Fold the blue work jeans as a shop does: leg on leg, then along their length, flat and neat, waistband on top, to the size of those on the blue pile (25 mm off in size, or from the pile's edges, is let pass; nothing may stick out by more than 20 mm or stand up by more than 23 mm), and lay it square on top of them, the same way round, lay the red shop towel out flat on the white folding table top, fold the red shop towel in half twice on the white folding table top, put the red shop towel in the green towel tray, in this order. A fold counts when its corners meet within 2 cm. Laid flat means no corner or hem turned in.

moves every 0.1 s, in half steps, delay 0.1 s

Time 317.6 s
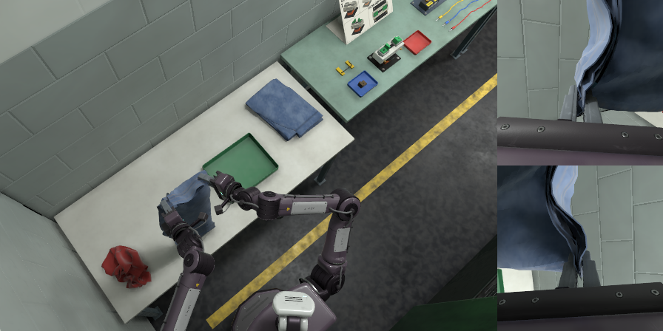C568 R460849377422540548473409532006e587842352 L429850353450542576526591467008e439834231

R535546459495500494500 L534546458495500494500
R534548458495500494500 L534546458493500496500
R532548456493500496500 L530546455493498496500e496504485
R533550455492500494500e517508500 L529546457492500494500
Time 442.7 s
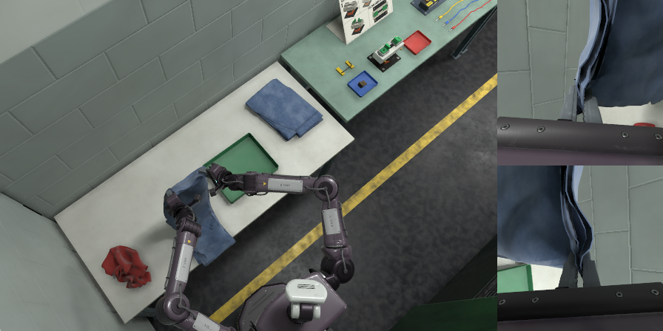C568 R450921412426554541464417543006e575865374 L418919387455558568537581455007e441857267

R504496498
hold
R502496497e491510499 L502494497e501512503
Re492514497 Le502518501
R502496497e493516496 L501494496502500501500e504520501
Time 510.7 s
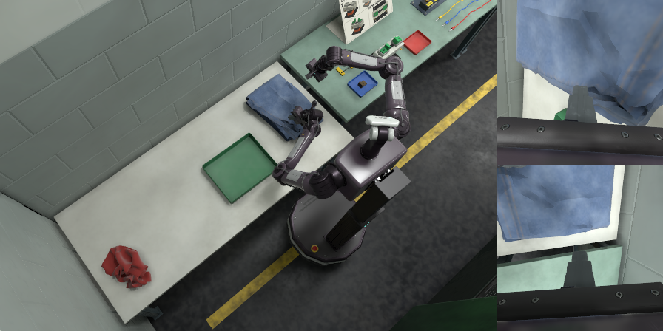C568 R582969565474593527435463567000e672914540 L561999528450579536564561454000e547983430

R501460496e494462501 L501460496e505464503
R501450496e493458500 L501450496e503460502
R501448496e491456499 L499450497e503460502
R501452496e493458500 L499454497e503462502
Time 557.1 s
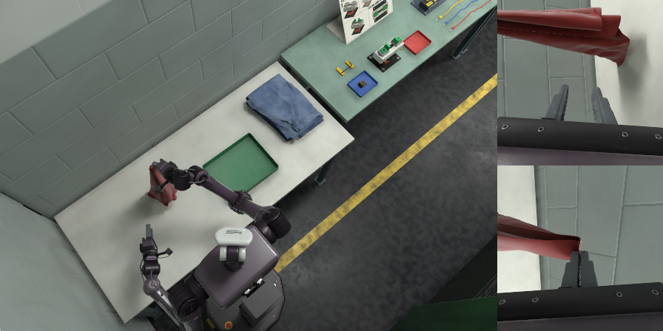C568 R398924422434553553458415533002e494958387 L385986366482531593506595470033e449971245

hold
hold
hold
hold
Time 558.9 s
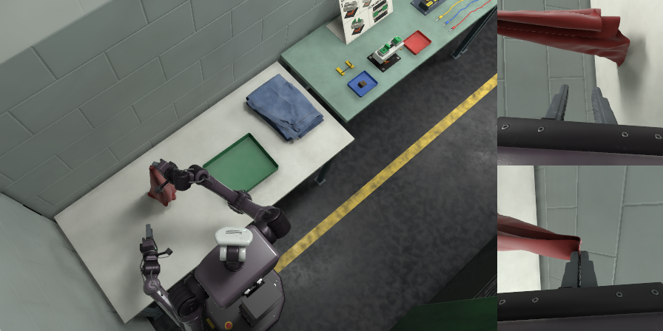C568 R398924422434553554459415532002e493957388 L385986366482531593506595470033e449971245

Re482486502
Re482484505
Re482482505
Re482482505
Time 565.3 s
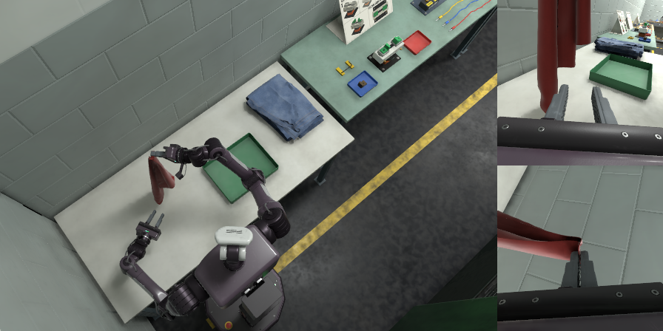C568 R399906427407531518466407484002e509944410 L392999387538517591592500461033e419975274

R507498497527482504500
R508500498527480504500
R508500498527480504500
R507498500527482504500
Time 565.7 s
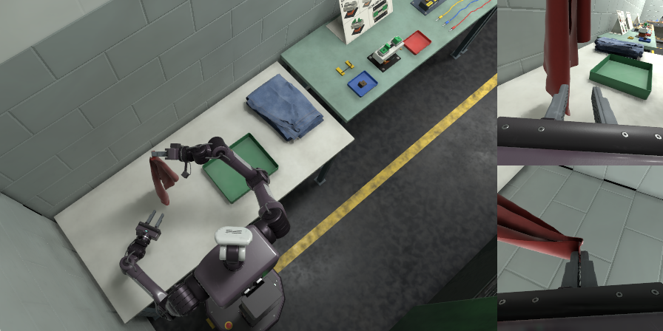C568 R400907426404525509474413458002e515946410 L392999387538517591592500461033e419975274

R507498500527482504500
R507498500527480504500
R507498500527480504500
R507498500527482504500
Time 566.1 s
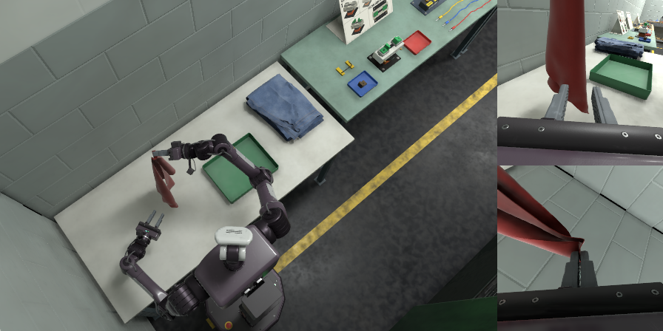C568 R401907427402522501482422440002e518945411 L392999387538517591592500461033e419975274

R507500500525482502500
R507500500525482502500
R508500498527480504500
R508500498527480504500
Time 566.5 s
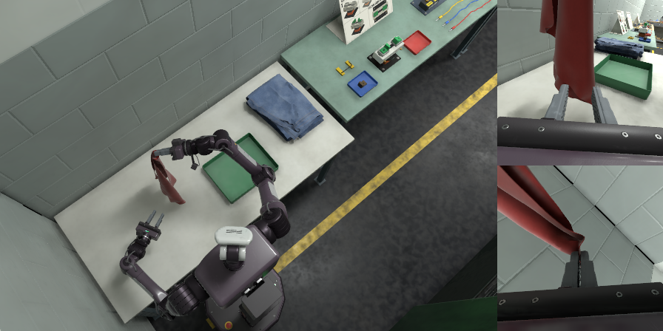C568 R402907427402520491493435424002e520943413 L392999387538517591592500461033e419975274

R508500498527482504500
R507498497527482504500
R507498497527482504500
R507498500528480502500
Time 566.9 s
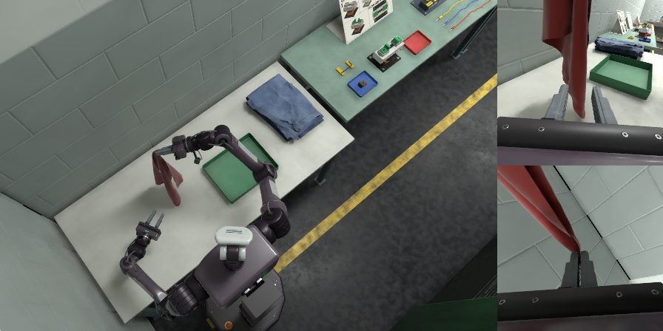C568 R404907427404521481507452412002e522940415 L392999387538517591592500461033e419975274

R507498500528480502500
R507498500525482502500
R507500500525482502500
R508498498527482504500
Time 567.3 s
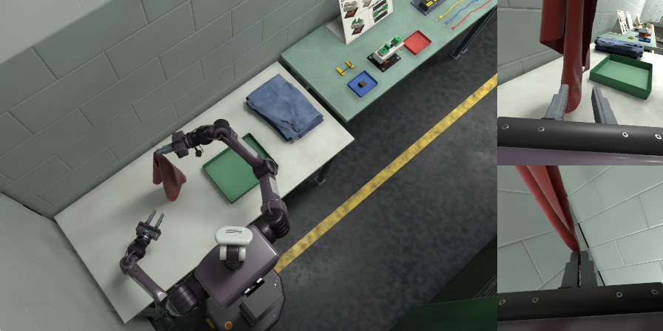C568 R405907428407524471523473406002e522933419 L392999387538517591592500461033e419975274

R507500497527482504500e503462514
R507500497527480504500
R507498497528480502500
R506500499525484502500e495462511
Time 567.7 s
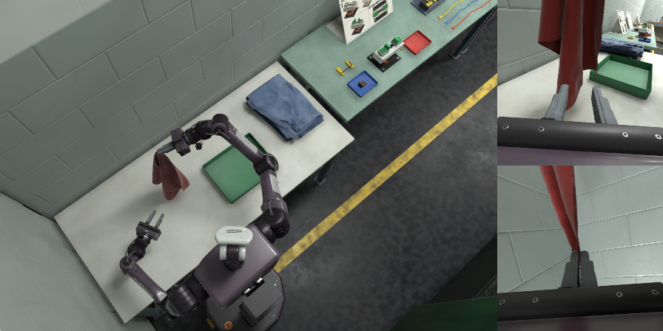C568 R406907428412529463537494407002e522925421 L392999387538517591592500461033e419974274

R504500498515490503500
hold
hold
hold
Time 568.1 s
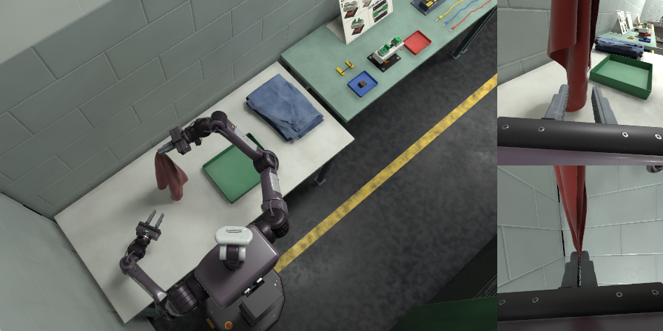C568 R406908428413530461541500409002e523923422 L392999387538517591592500461033e419974274

hold
hold
R501498496
R499498494
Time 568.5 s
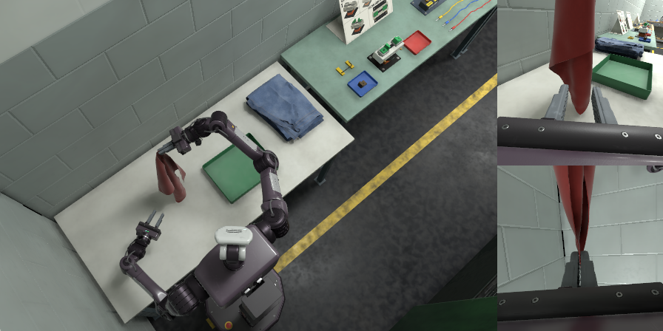C568 R406908428413530461541500409002e522923422 L392999387538517591592500461033e419974274

hold
hold
hold
hold
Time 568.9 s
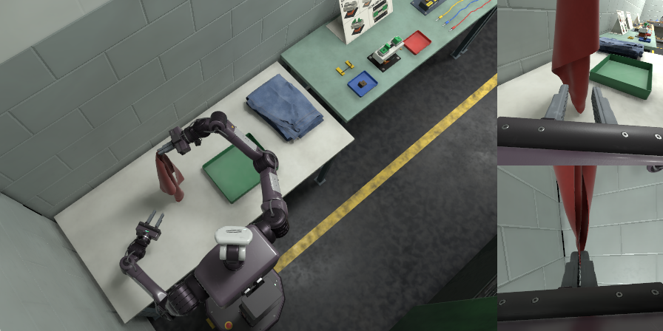C568 R406908428413530461541500409002e522923422 L392999387538517591592500461033e419974274

hold
hold
hold
hold
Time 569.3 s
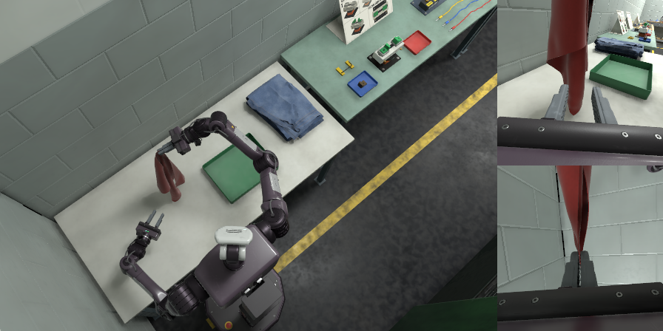C568 R406908428413530461541500409002e522923422 L392999387538517591592500461033e419974274

hold
hold
hold
hold
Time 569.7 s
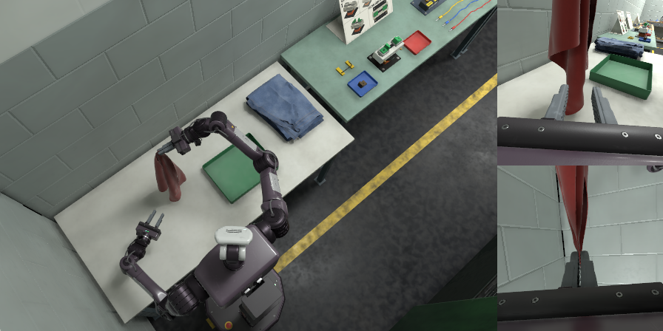C568 R406908428413530461541500409002e522923422 L392999387538517591592500461033e419974274

hold
hold
hold
hold
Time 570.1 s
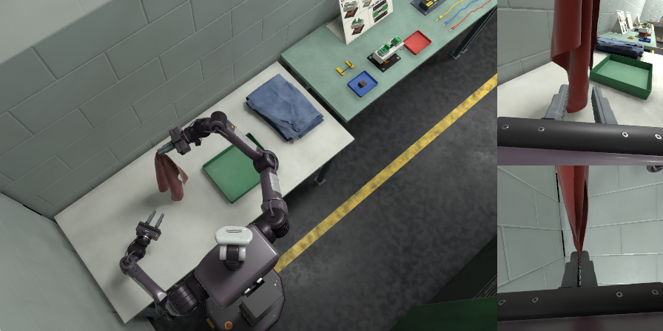C568 R406908428413530461541500409002e522923422 L392999387538517591592500461033e419974274

hold
hold
hold
hold
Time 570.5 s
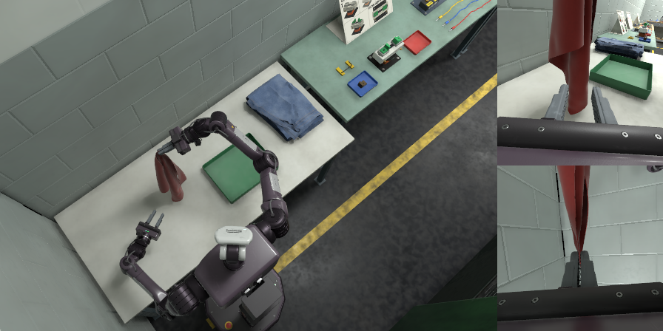C568 R406908428413530461541500409002e522923422 L392999387538517591592500461033e419974274

hold
hold
hold
hold
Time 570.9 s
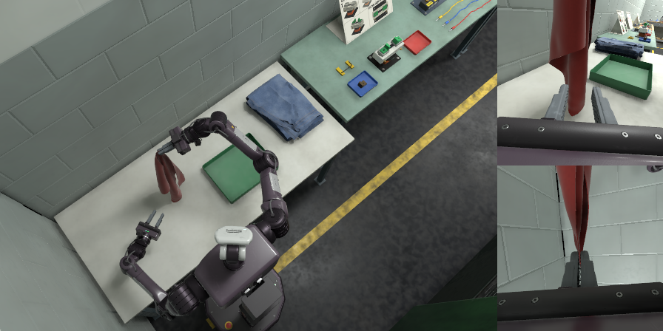C568 R406908428413530461541500409002e522923422 L392999387538517591592500461033e419974274

hold
hold
hold
hold
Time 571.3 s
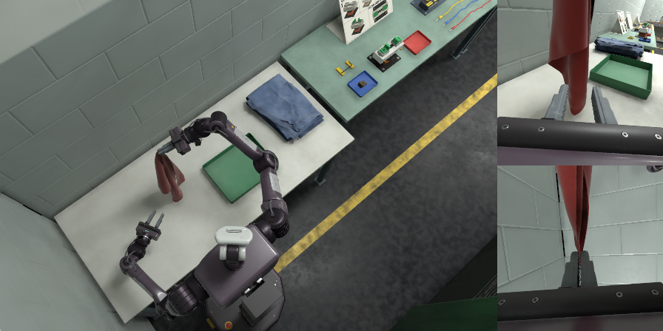C568 R406908428413530461541500409002e522923422 L392999387538517591592500461033e419974274

hold
hold
hold
hold
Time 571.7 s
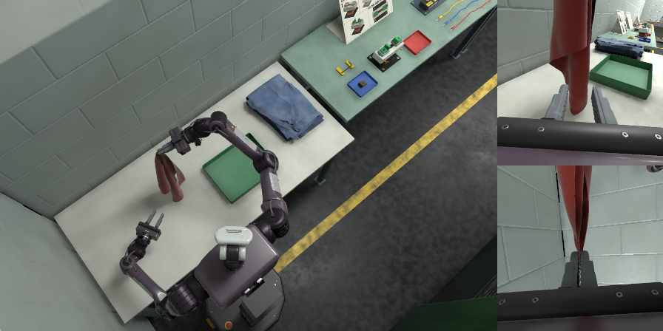C568 R406908428413530461541500409002e522923422 L392999387538517591592500461033e419974274

hold
hold
hold
hold
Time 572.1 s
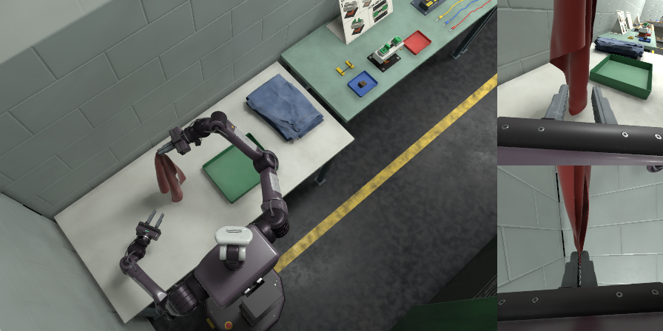C568 R406908428413530461541500409002e522923422 L392999387538517591592500461033e419974274

hold
hold
hold
hold
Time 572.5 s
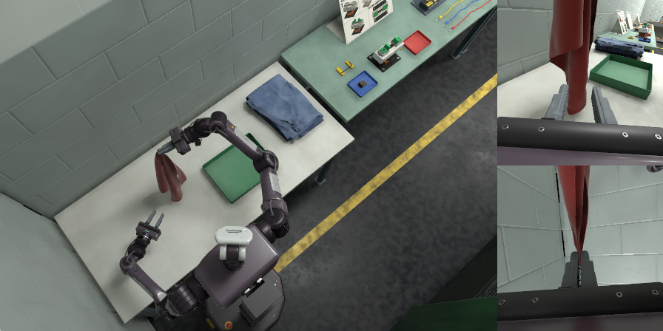C568 R406908428413530461541500409002e522923422 L392999387538517591592500461033e419974274

hold
hold
hold
hold
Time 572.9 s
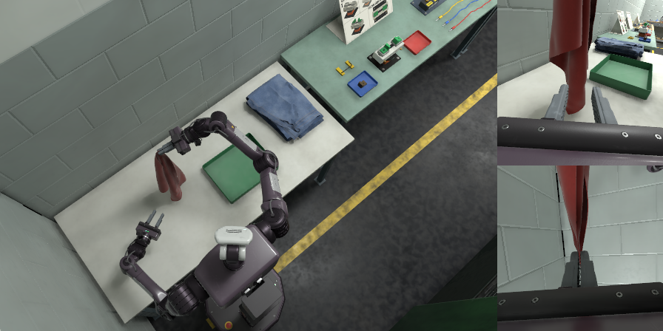C568 R406908428413530461541500409002e522923422 L392999387538517591592500461033e419974274

hold
hold
hold
hold
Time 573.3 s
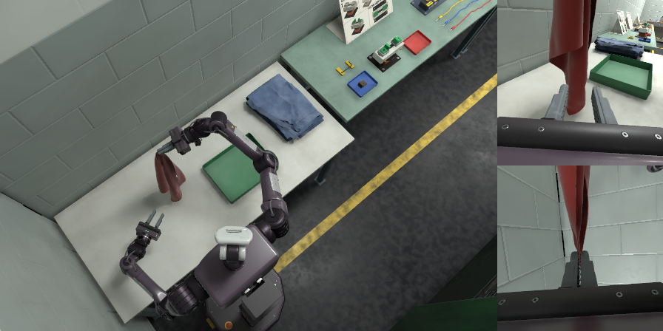C568 R406908428413530461541500409002e522923422 L392999387538517591592500461033e419974274

hold
hold
hold
hold
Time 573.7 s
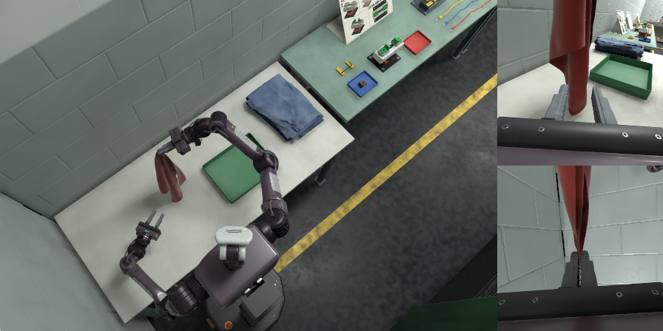C568 R406908428413530461541500409002e522923422 L392999387538517591592500461033e419974274

hold
hold
hold
hold
Le491502499
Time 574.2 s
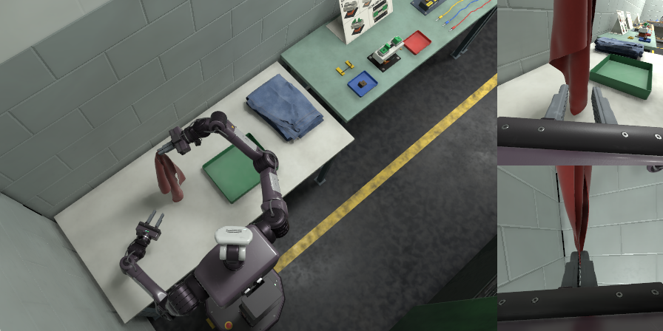C568 R406908428413530461541500409002e522923422 L392999387538517591592500461033e419974274

Le478496485
Le465488474
L499498497e458480469
Le457476471
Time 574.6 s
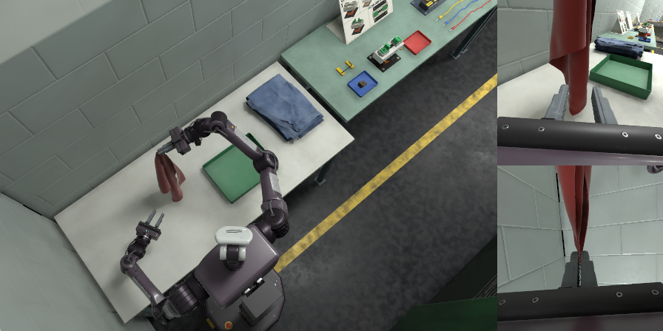C568 R406908428413530461541500409002e522923422 L392999387539517591592500461033e415973270

Le457474474
Le460474477
L512502503500494500500e482486480
L527506514500484500500
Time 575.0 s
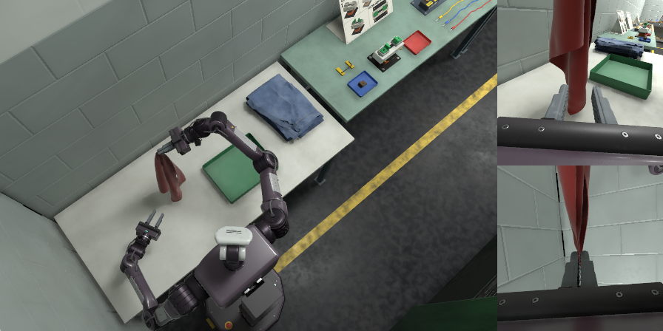C568 R406908428413530461541500409002e522923422 L393999388537517591593500462033e406967262

L541510518500476500500
L547508520500474500500
L544508520500474500500
L537508520502476501500
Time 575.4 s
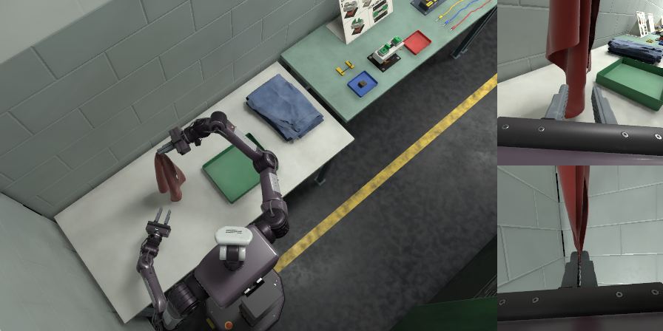C568 R406907428413530461541500409002e522923422 L402999392519517597598500480033e421973258

L534510521500476500500
L533510520500474500500
L531508521500474500500
L530506527500476500500
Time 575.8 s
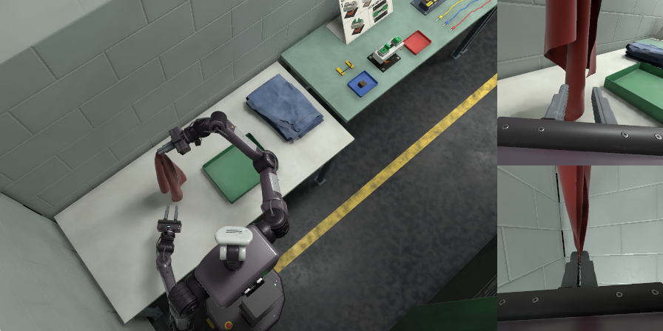C568 R406908428413530461541500409002e522923422 L408999397503517599600500497033e431975259

L526506532500478500500
L524508536500478500500
L523508537500478500500
L520508538500476500500
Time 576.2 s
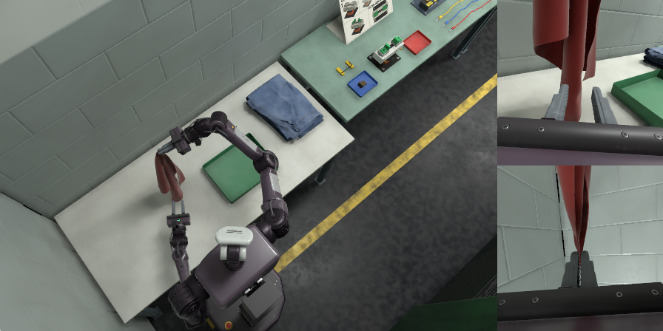C568 R406908428413530461541500409002e522923422 L414999405486517598599500514033e444978265

L520508538500476500500
L521510536500478500500
L515508527500484500500
L508502510500492500500
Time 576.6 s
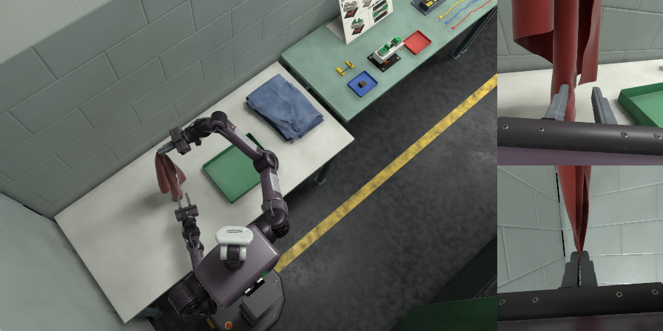C568 R406908428413530461541500409002e522923422 L419999414470517594595500531033e455978275

hold
hold
L498498496
hold
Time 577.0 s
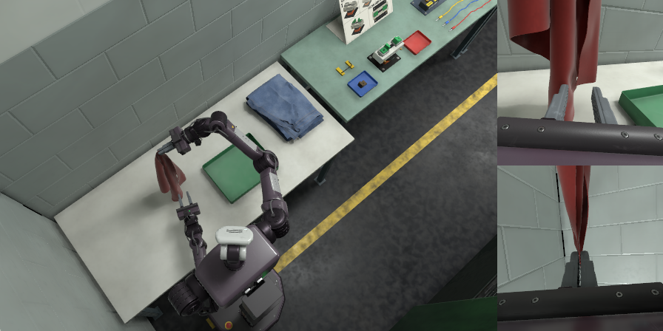C568 R406908428413530461541500409002e522923422 L419999414468517593595500533033e457977278

hold
L498500496
hold
hold
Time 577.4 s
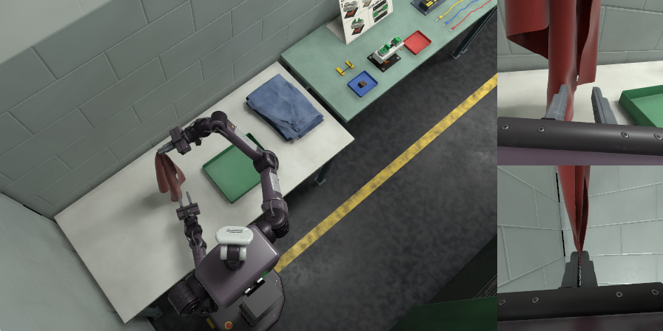C568 R406908428413530461541500409002e522923422 L419999414468517593595500533033e457977278

hold
hold
hold
hold
